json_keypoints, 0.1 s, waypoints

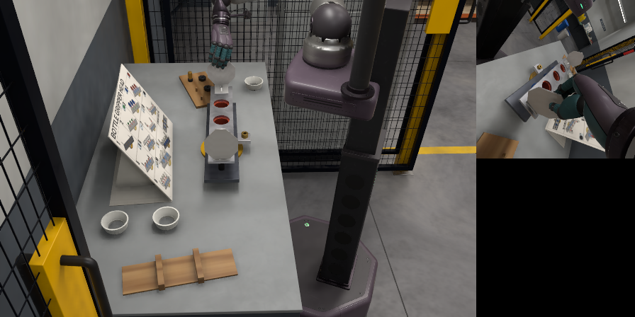R 452 -118 223, 17 23 -96, -61 78 8, 0, tips 16 41 124, 21 54 125, 4 51 125, -13 48 121, -27 49 109. Base. Camera -146 1282 1033, 27 -72 -63, -93 -36 0
{"arm": {"points": [431.9, -145.2, 338.0, 457.9, -125.5, 222.1, 445.6, -109.8, 223.8], "thumb": [15.8, 40.8, 123.6], "index": [21.5, 53.8, 125.4], "middle": [4.2, 50.6, 125.3], "ring": [-12.7, 47.7, 121.0], "little": [-27.3, 49.2, 108.9]}, "base": [0.0, 0.0, 0.000]}

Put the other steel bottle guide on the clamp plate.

{"arm": {"points": [432.2, -145.3, 333.6, 458.2, -125.6, 217.7, 445.9, -109.9, 219.3], "thumb": [13.0, 70.3, 108.4], "index": [19.5, 29.8, 113.4], "middle": [4.7, 42.3, 121.0], "ring": [-11.7, 42.7, 119.0], "little": [-27.3, 49.7, 108.8]}, "base": [-0.6, -0.3, 0.000]}
